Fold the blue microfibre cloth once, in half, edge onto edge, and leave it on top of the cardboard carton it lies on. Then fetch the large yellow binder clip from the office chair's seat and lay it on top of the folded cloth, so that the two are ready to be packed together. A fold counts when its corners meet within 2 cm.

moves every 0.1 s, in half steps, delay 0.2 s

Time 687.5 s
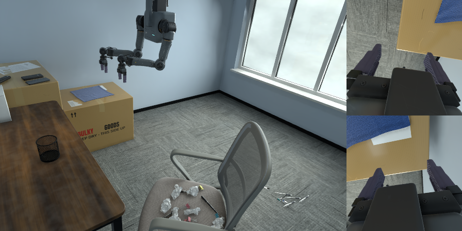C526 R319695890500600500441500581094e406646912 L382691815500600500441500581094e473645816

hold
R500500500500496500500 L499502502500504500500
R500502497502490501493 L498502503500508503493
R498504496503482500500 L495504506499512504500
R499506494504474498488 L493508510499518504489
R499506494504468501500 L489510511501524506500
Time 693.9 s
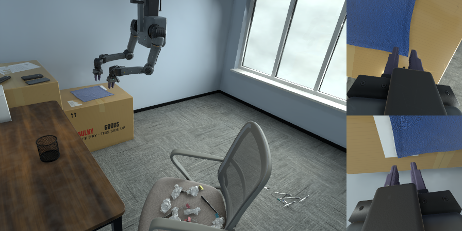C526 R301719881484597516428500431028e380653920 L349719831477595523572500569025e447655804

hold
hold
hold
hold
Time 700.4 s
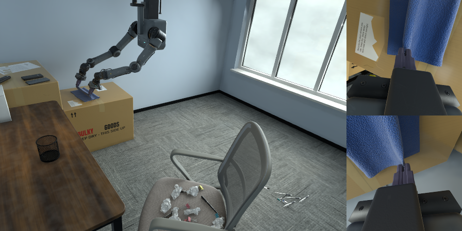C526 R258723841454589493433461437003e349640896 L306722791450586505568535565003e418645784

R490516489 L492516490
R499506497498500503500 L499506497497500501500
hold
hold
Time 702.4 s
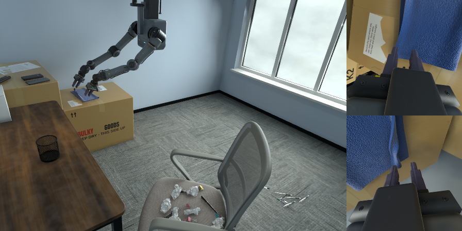C526 R253722837447584486437450441028e349639894 L302722786447585502566540564028e414642784

R535484515490522496500 L546484484506482499500
R537490516490524494504 L547490482506480499504
R537492516487526494500 L547492482507476500500
R540492515487530494500 L549490481507474500506
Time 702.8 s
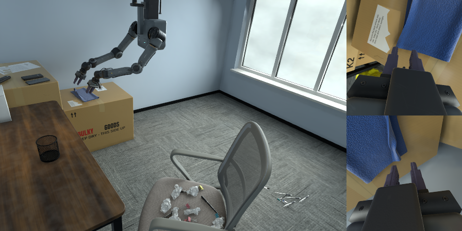C526 R259715839448584488429449452028e355646901 L308715783448585499558537572028e425648781

R545492519486530492500 L555492480507472500500
R548492518485530493503 L558492479507474500500
R546492521487530494500 L558492479507474500500
R544490520485530493500 L555492480508474498503
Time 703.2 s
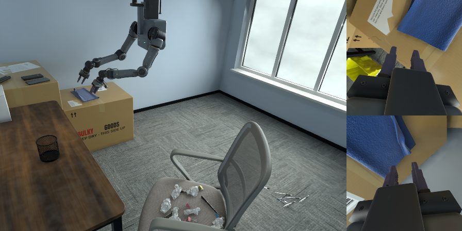C526 R268713842450586490418449475032e364652906 L320713779449586493543532584034e437655781

R543490517485530493500 L554492482508474498500
R543492517488530493503 L555490480507472500500
R545492519488530493500 L555492480507474500500
R545490519485530493500 L555492480508474498500
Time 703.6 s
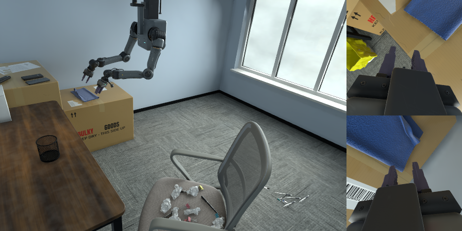C526 R278711847452587492412452501035e374657910 L332711774451587489525526593037e449659782

R545490519485530493500 L557490481508474498500
R543492517488530493500 L557490481506474499504
R546492517488530493500 L555492480506472499500
R546490517485530493504 L555492480508472498506
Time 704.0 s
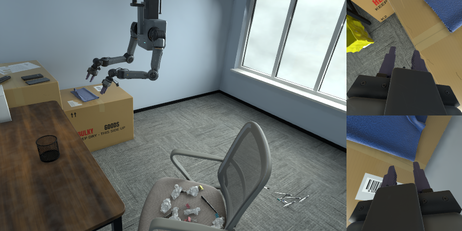C526 R288709851455589493413458526038e383660912 L345708770455588484505520598037e460661784

R545490519485530493500 L557492481508474498500
R545492519488530493506 L558492482507474500506
R543492517488530493500 L557490481507474500500
R544490516485530493500 L555490480508474498500
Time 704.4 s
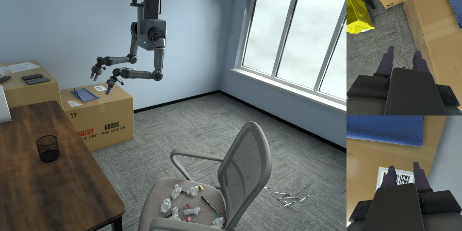C526 R299707855458591494420467550038e392661915 L358706765459589480485515598043e470662786

R546490517485530493500 L555490480508474498500
R545492519487530494500 L557492481508474498503
R545492519487528494500 L557492481507474500500
R543490517486528492504 L557492481507472500500
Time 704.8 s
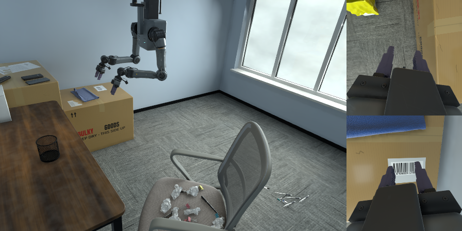C526 R309704858462592493433478571044e400662918 L370704761464591478465509593043e479662790

R544490516486530492500 L558492482507472497500
R544490516487530494505 L557490481507474497503
R542490516487528494500 L552490481507476500500
R537492516490524494500 L546494486507478500500
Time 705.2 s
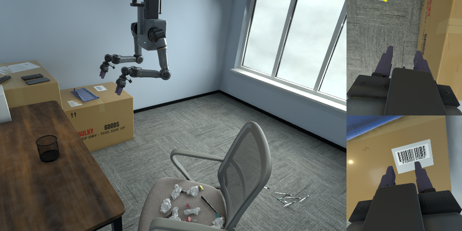C526 R319702862465593491450489586044e407662922 L383702757470592477446504584046e487661793

R528494512492518495500 L534496491504484498500
R515496507495512497500 L522496490501490498500
R507500500 L510496492500494500500
R500500500500502500500
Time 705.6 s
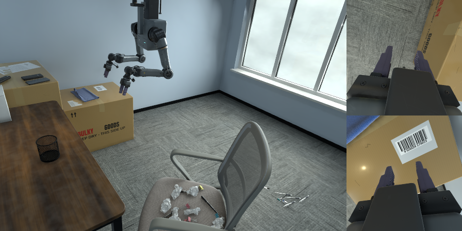C526 R327700866467594490467499594049e414661926 L394701754474594477434500575049e492660798

hold
hold
R494498494502492501500
R485498491505486503495
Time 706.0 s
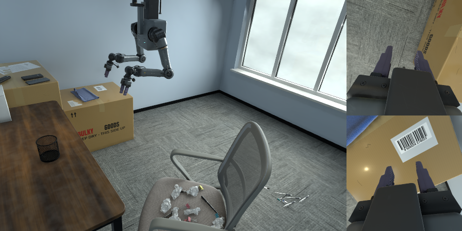C526 R328700866467594490470500595049e414660927 L395700753475594476432500573049e492660798

R473496486507480504500 L500500500
R466496483510472506491
R462494478510470506500
R461494480510468506488
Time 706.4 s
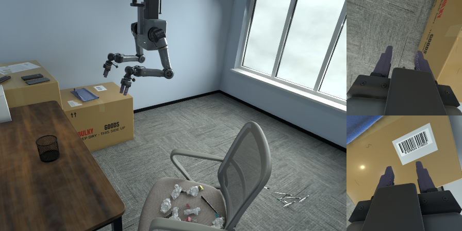C526 R325700864466594490460496592049e411661925 L395700753475594476432500573049e493660798

R462494479512468507500
R462496479512468507496
R461494480512468507500
R462494478510468506496
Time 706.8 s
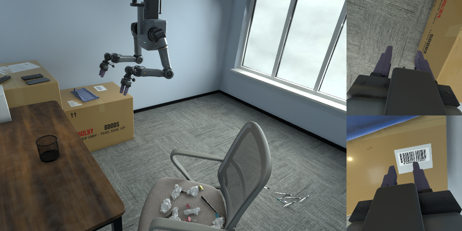C526 R316699859464593489440486579037e405662920 L395700753475594476432500573049e493659798

R462494479510468506500
R463494480509468508496
R462494479511468509500
R463496480512468507496
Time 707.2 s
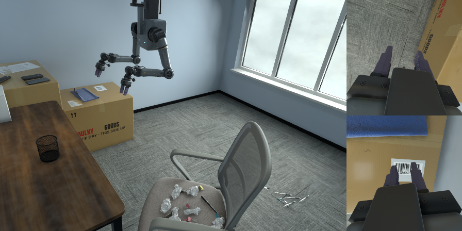C526 R307698855463592488423476559029e399662914 L395700753475594476432500573049e493659798

R461494480510470506500
R462494478510470506496
R462494479512468507500
R461494480512468507496
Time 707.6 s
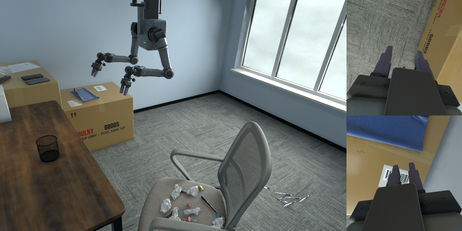C526 R299696850460591486413468537021e393662909 L395700753475594476432500573049e493659798

R461494480510468506500
R463494480510468506496
R464496478509468508500
R462496479511468509500e470490479
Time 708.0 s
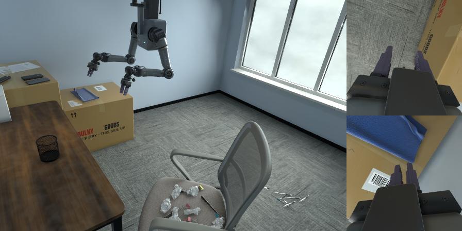C526 R290695845459590485409461511013e386661904 L395700753475594476432500573049e493659798

R462494478512468507500e467488477
R463494477510470506492
R463494480510470506500
R467496484510472506500
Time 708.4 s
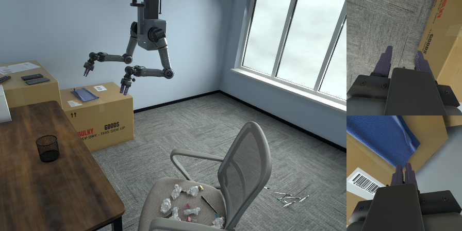C526 R281694841459589482412456484008e379658900 L395700753475594476432500573049e493659798

R474496489507478504500
R484498492505486503500
R493500493
hold
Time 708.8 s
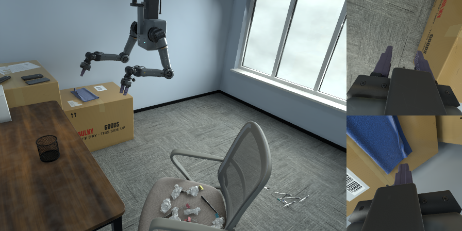C526 R274693837459589480419454463000e371655897 L395700753475594476432500573049e493659798

R502500501
hold
L500502500
R500508500500498500500e500508500 L500508500e497510505
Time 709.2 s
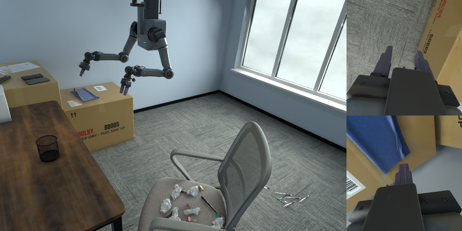C526 R273693836459589480420454461000e370655897 L395700753475594476432500573049e493659798

R498520499e500522500 L500520500e495524504
R500534500500500500500e500536500 L499534502e497536501
R500546500e502542501 L500546500e500540500
R500552500e501542503 L501552498e501540503
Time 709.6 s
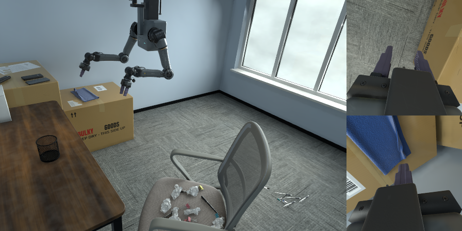C526 R273695836459589479421454460000e370657897 L395703753475594476432500573049e492662799

R500548500e501540503 L500548500e500540504
R500540500e501540503 L500540500e501540503
R500538500e500540500 L500538500e500540500
R500536500e500540500 L500536500e500540500
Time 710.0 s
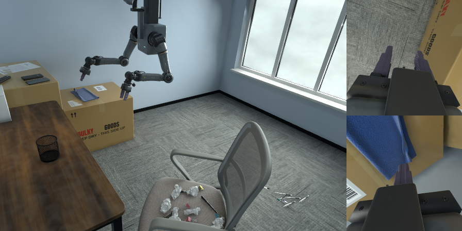C526 R273706836459589479421454460000e370666897 L395713753475594476432500573049e492671799

R500538500e500540500 L500538500e500540500
R500538500e500540500 L500538500e500540500
R500538500e500540500 L500538500e502540501
R500536500e501540498 L500536500e500540500
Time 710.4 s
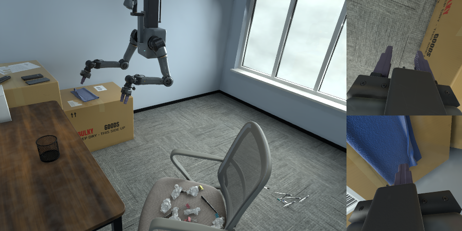C526 R273715836459589479421454460000e370675897 L395722753475594476432500573049e492680799

R500528500e502540497 L500528500e499540497
R500514500e501526498 L499514502e501526498
hold
hold
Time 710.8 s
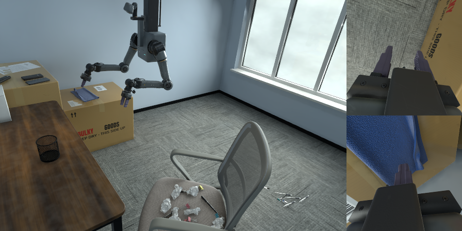C526 R273723836459589479421454460000e370684897 L395730753475594476432500573049e492689799

R500502500 L500502500
hold
hold
R498514496
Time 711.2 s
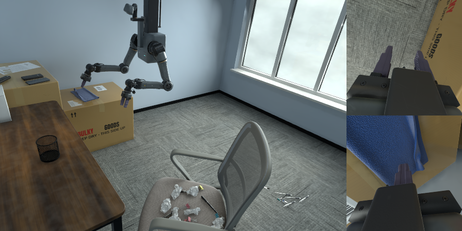C526 R273723836459589479421454460000e370685897 L395730753475594476432500573049e492690798

R495530490
R492540486
R491544485
R485534486
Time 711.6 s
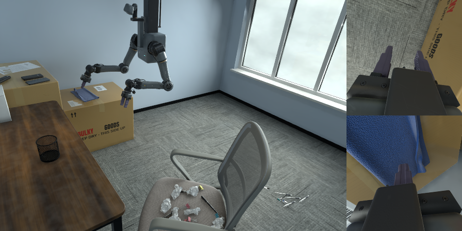C526 R273726835459589479421454460000e369684897 L395730753475594476432500573049e493690798

R478518486
R472506488
R471500489
R470500491
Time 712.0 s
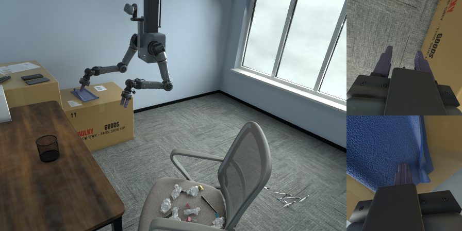C526 R269734832459589479421454460000e365682895 L395730753475594476432500573049e493690798

R472502492
R472500492
R469498493
R468500494
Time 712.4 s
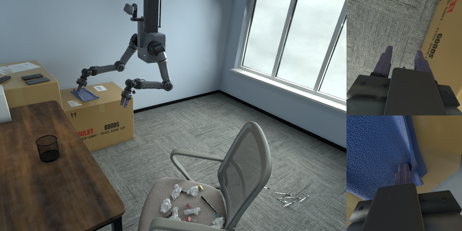C526 R263734830459589479421454460000e360678892 L395730753475594476432500573049e493690798

R469500497
R471500498
R469500500
R469500500
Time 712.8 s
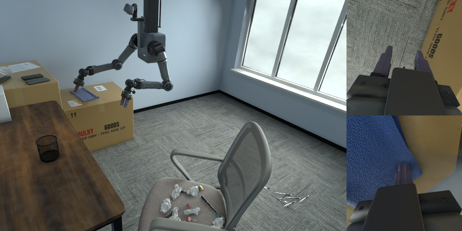C526 R256734828459589479421454460000e354673888 L395730753475594476432500573049e493690798

R469498500
R472496499
R474490500
R486478500
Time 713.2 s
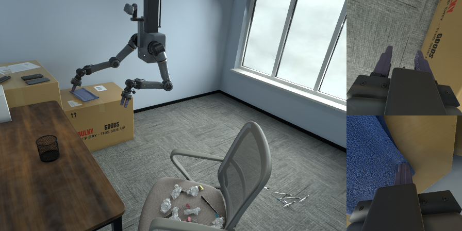C526 R249734828459589479421454460000e348666885 L395730753475594476432500573049e493690798

R499466502
R516460508
R528456515
R532464517
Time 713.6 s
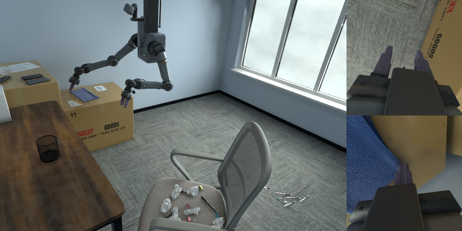C526 R246729828459589479421454460000e345663884 L395730753475594476432500573049e493690798

R528470515
R518480509
hold
hold
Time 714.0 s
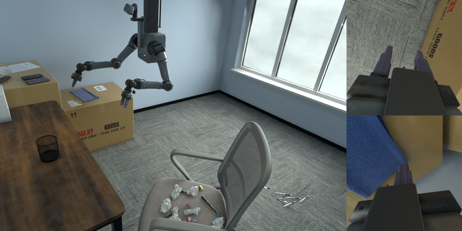C526 R252720832458589480421454460000e352671890 L395730753475594476432500573049e493690798

hold
hold
R500494500e506496494 L500494500e497494505
R500482500e506484494 L500482500e497482505
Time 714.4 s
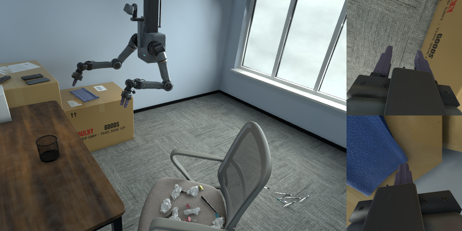C526 R253719832459589479421454460000e352672890 L395730753475594476432500573049e493690798

R501468498e501468498 L500468500e498468503
R499454502e499460502 L500456500e498460499
R499446502e500458500 L499446502e498460496
R499454502e500460500 L500452500e499462497
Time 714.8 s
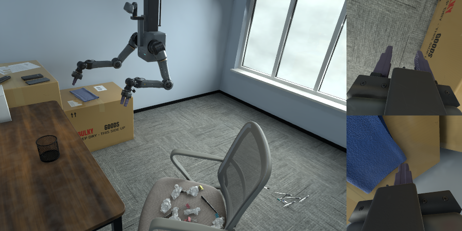C526 R253715832459589479421454460000e353668889 L395726753475594476432500573049e492686799

R501462498e500462500 L501462498e497462501
R500466500e500462500 L500466500e496462502
R500464500e500462500 L499464502e497462501
R500462500e500462500 L500462500e497462501
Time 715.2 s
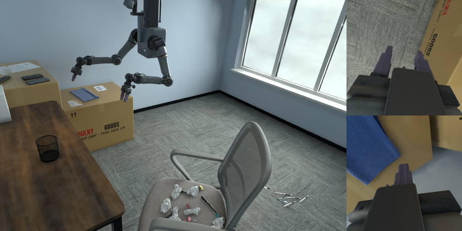C526 R253705832459589479421454460000e353659889 L395715753475594476432500573049e492677798

R500462500e500462500 L501462498500500500500e497462501
R500470500e500460500 L500470500e498462503
R500484500e500470500 L499484502e500470504
hold
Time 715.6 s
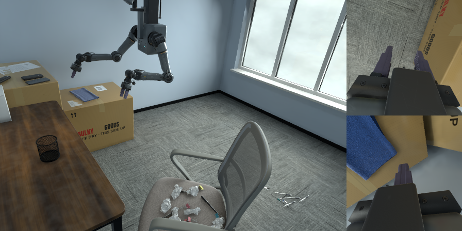C526 R253696832459589479421454460000e353651889 L395707753475594476432500573049e492668798

hold
hold
hold
R500498500500502500500
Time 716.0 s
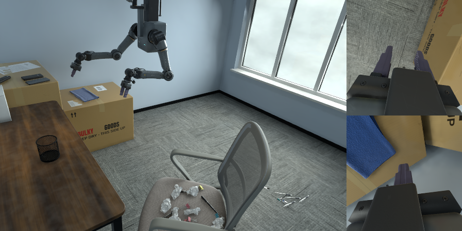C526 R253694832459589479421454460000e353647889 L395705753475594476432500573049e492665799

R510500504497506498500
R523504509495512497510
R536506518493522496508
R546506521492528495510
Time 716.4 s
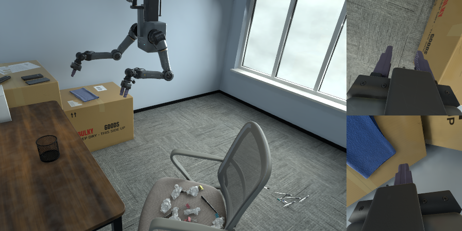C526 R254694832459589479420454462000e354648889 L395705753475594476432500573049e492665798

R550508522490530494500
R552508523488532493513
R552508523488532493500
R551508524488532493507
